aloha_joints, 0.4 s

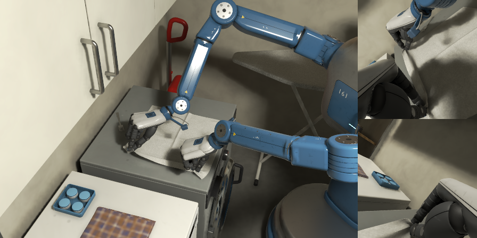R joints -65 139 24 94 -9 -39 146, 934 -413 894, 54 1 -84, 84 -9 54, 0, tips 18 56 177, 23 74 179, 9 64 89, -14 61 80, -31 59 73. L joints 100 9 -114 89 69 -40 52, 745 -196 883, 1 0 -100, -72 69 -1, 0, tips 21 -54 178, 24 -73 178, 9 -64 89, -14 -61 79, -31 -59 72. Torso joints 324. Camera 1300 740 2044, -35 -68 -64, -89 46 0
[1.741, 0.152, -1.985, 1.559, 1.206, -0.694, 0.911, 0.00, 0.021, -0.054, 0.178, 0.024, -0.073, 0.178, 0.009, -0.064, 0.089, -0.014, -0.061, 0.079, -0.031, -0.059, 0.072, -1.139, 2.420, 0.427, 1.637, -0.163, -0.683, 2.540, 0.00, 0.018, 0.056, 0.177, 0.023, 0.074, 0.179, 0.009, 0.064, 0.089, -0.014, 0.061, 0.080, -0.031, 0.059, 0.073, 0.324]

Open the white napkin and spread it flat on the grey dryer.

[1.729, 0.153, -1.988, 1.550, 1.217, -0.675, 0.871, 0.00, 0.024, -0.086, 0.165, 0.029, -0.042, 0.165, 0.009, -0.064, 0.089, -0.014, -0.061, 0.079, -0.030, -0.059, 0.072, -1.125, 2.441, 0.419, 1.625, -0.062, -0.614, 2.470, 0.00, 0.024, 0.086, 0.165, 0.029, 0.044, 0.166, 0.009, 0.064, 0.090, -0.014, 0.061, 0.079, -0.030, 0.058, 0.073, 0.324]
